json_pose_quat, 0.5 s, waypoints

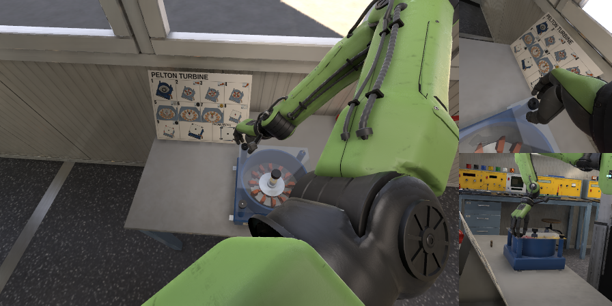R 391 -329 175, -4 1 -100, 100 -3 -4, 40, tips 15 20 124, 24 74 126, 6 74 126, -10 40 66. Base. Head -37 57. Camera 106 -42 751, 43 -33 -84, -61 -80 0
{"arm": {"position": [0.391, -0.329, 0.175], "rotation": [0.017, -0.719, -0.695, 0.011], "gripper": 0.040, "thumb": [0.015, 0.020, 0.124], "index": [0.024, 0.074, 0.126], "middle": [0.006, 0.074, 0.126], "ring": [-0.010, 0.040, 0.066]}, "base": [0.000, 0.000, 0.000], "head": [-0.651, 1.001]}

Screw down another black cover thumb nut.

{"arm": {"position": [0.391, -0.330, 0.170], "rotation": [-0.007, -0.490, -0.871, -0.005], "thumb": [0.015, 0.019, 0.124], "middle": [0.006, 0.074, 0.125]}}
